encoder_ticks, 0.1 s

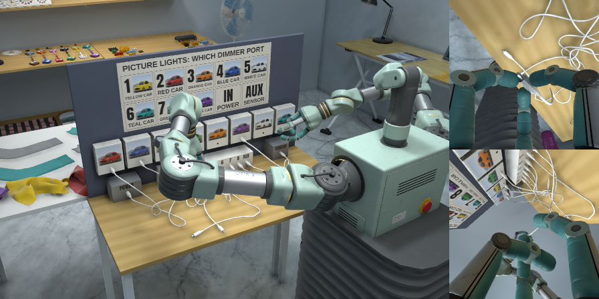R joints 104 45 -103 125 -125 27 97, 496 -1 224, 40 80 -46, -90 23 -38, 32, tips 0 29 102, 18 11 146, -19 10 146. L joints 116 70 -100 106 -122 123 -11, 433 415 195, 6 1 -100, 100 -7 6, 15, tips 0 16 132, 13 -8 132, -13 -7 132. Torso joints 284. Base. Camera -650 927 924, 76 -46 -47, -51 -86 0
3230,2559,877,3468,623,2359,3152,32,0,29,102,18,11,146,-19,10,146,3372,2844,908,3254,658,3444,1926,15,0,16,132,13,-8,132,-13,-7,132,284,0,0,2048

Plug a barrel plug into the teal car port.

3232,2559,877,3468,625,2359,3151,32,0,29,102,18,11,146,-19,11,146,3410,2816,909,3279,691,3430,1938,0,0,14,131,12,-6,131,-11,-6,131,283,0,0,2048
